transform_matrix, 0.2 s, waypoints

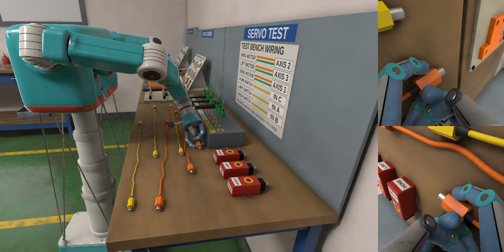R 514 -164 847, 32 -64 -70, 53 73 -42, 0, tips 0 26 78, 27 0 124, 0 28 123, 15 0 92. L 456 437 847, 13 69 -71, -71 56 42, 0, tips 0 -26 78, 28 0 123, 0 -28 123, 15 0 92. Base. Camera 426 -950 1256, 5 92 -39, 100 -5 0
right matrix: -0.784 0.531 0.322 0.514 0.236 0.735 -0.636 -0.164 -0.574 -0.423 -0.701 0.847; gripper: 0.000; thumb: 0.000 0.026 0.078; index: 0.027 0.000 0.124; middle: 0.000 0.028 0.123; ring: 0.015 0.000 0.092
left matrix: -0.691 -0.711 0.133 0.456 -0.446 0.564 0.695 0.437 -0.569 0.420 -0.707 0.847; gripper: 0.000; thumb: 0.000 -0.026 0.078; index: 0.028 0.000 0.123; middle: 0.000 -0.028 0.123; ring: 0.015 0.000 0.092
base: 0.000 0.000 0.000

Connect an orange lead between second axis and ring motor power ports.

right matrix: -0.783 0.531 0.322 0.514 0.236 0.734 -0.636 -0.165 -0.575 -0.422 -0.701 0.846; thumb: 0.000 0.023 0.084; index: 0.034 0.000 0.124; ring: 0.019 0.000 0.083
left matrix: -0.691 -0.711 0.133 0.458 -0.446 0.564 0.695 0.438 -0.569 0.421 -0.707 0.846; thumb: 0.000 -0.023 0.085; index: 0.027 0.000 0.123; middle: 0.000 -0.028 0.124; ring: 0.018 0.000 0.084
base: 0.000 0.000 0.001
